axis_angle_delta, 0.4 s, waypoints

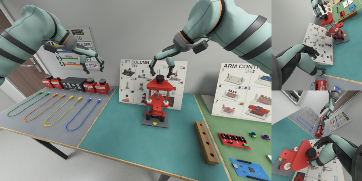R 540 3 288, 4 -1 -100, 25 97 0, 47, tips 13 10 104, 20 69 105, 6 69 105. L 530 303 294, 4 4 -100, -64 77 0, 46, tips 13 -10 104, 20 -68 106, 5 -69 106. Base. Camera 192 22 463, 77 20 -60, 22 -97 -4

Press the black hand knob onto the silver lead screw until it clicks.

right position: -2.3 -4.8 3.7; gripper: 4.7; thumb: 0.0 0.0 0.0; index: 0.0 0.0 0.0; middle: 0.0 0.0 0.0
left position: 0.0 0.0 0.0; gripper: 4.6; thumb: 0.0 0.0 0.0; index: 0.0 -0.1 0.0
base: 0.0 0.0 0.0
